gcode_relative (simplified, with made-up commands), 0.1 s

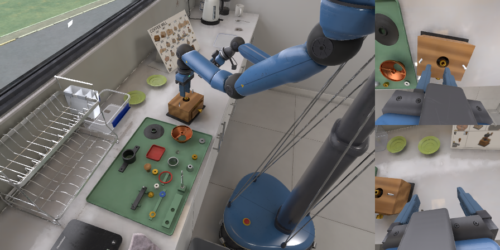R 623 -217 1002, 63 19 -75, 29 -96 0, 94. L 616 38 995, -1 0 -100, -2 -100 0, 32. Base. Camera 91 845 1737, 37 -59 -71, -84 -54 1

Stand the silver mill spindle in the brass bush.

T2 G91 G1 X-4.2 Y18.3 Z2.5 A0.0 B0.0 C-2.0 S32.0
